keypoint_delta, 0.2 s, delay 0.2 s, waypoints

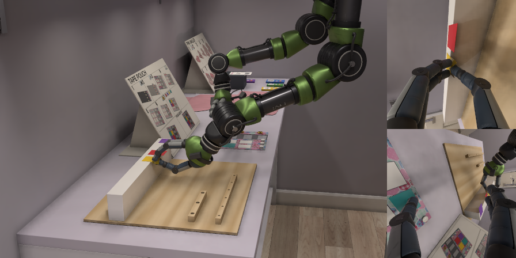R 83 475 1570, -9 59 -80, -33 -78 -54, 126, tips 0 -75 145, 12 74 147, -12 74 147. L -108 483 1288, -94 26 22, 26 97 -6, 0, tips 0 6 145, 12 -7 147, -12 -8 146. Base. Camera 562, -1 29 96, 100 3 0

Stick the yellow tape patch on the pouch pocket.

R485511503498497499501504503t500500500i500500499m500499500 L503482499501505500499496501t500503500i500497500m500498501
